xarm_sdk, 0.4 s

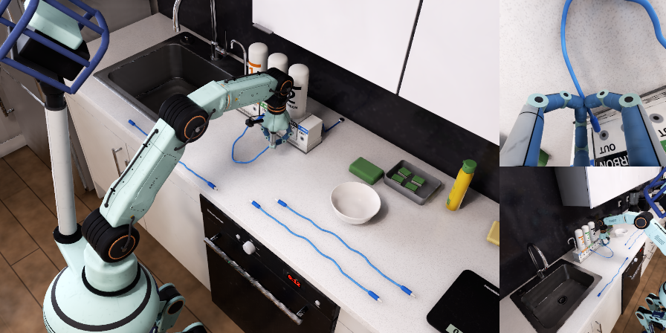R 577 63 962, 0 0 -100, 76 65 0, 1, tips 0 -8 132, 9 6 133, -7 1 131. Base. Camera -201 -886 2080, 41 58 -71, 81 -58 0
arm.set_servo_cartesian([577.1, 63.2, 962.5, -180.0, 0.3, 130.7])
arm.set_gripper_position(6)
arm.move_thumb(0.0, -7.5, 132.0)
arm.move_index(9.2, 6.2, 132.8)
arm.move_middle(-6.8, 0.7, 131.2)
base.move(0.0, 0.0, 0.0)

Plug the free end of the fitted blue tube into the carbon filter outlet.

arm.set_servo_cartesian([578.2, 70.3, 964.4, -180.0, 0.3, 130.7])
arm.set_gripper_position(0)
arm.move_thumb(0.0, 0.4, 125.6)
arm.move_index(-4.9, -3.3, 121.0)
arm.move_middle(4.9, -2.7, 122.1)
base.move(0.1, 0.0, 0.0)
